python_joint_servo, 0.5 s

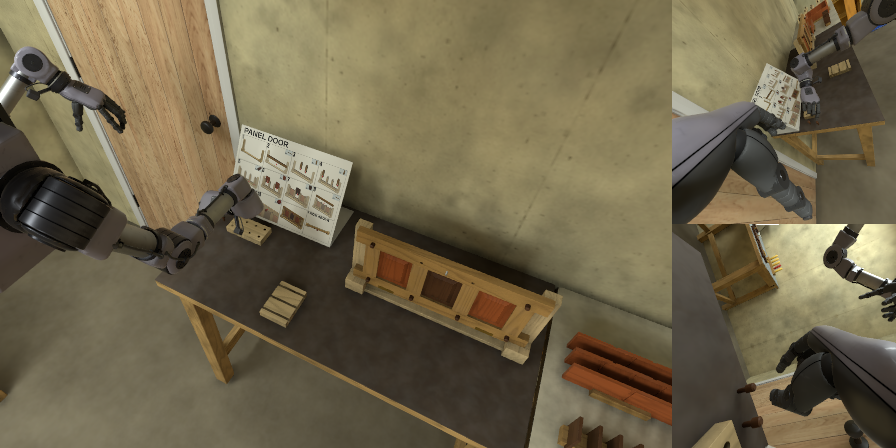R joints 23 -6 63 57 -86 -127, 510 -16 80, 33 49 -81, -46 83 31, 13, tips 15 27 124, 22 66 125, 5 44 74, -11 40 66, -27 38 59. L joints 22 41 107 -107 96 143, 440 260 373, 0 1 -100, -50 87 1, 96, tips 15 12 123, 26 -105 124, 5 -106 125, -16 -106 122, -40 -102 103. Torso joints 730. Base. Camera -194 -817 1141, 60 29 -74, 45 -89 2
right.servo_j([0.406, -0.113, 1.091, 0.995, -1.501, -2.211])
right.gripper.move(0.013)
right.move_thumb(0.015, 0.027, 0.124)
right.move_index(0.022, 0.066, 0.125)
right.move_middle(0.005, 0.044, 0.074)
right.move_ring(-0.011, 0.040, 0.066)
right.move_little(-0.027, 0.038, 0.059)
left.servo_j([0.376, 0.714, 1.870, -1.868, 1.679, 2.490])
left.gripper.move(0.096)
left.move_thumb(0.015, 0.012, 0.123)
left.move_index(0.026, -0.105, 0.124)
left.move_middle(0.005, -0.106, 0.125)
left.move_ring(-0.016, -0.106, 0.122)
left.move_little(-0.040, -0.102, 0.103)
torso.move(0.730)
base.move(0.000, 0.000, 0.000)

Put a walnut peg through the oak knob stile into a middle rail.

right.servo_j([0.420, -0.121, 1.059, 0.997, -1.501, -2.302])
right.gripper.move(0.012)
right.move_thumb(0.015, 0.028, 0.124)
right.move_index(0.022, 0.065, 0.126)
right.move_ring(-0.012, 0.040, 0.065)
left.servo_j([0.375, 0.715, 1.870, -1.867, 1.678, 2.490])
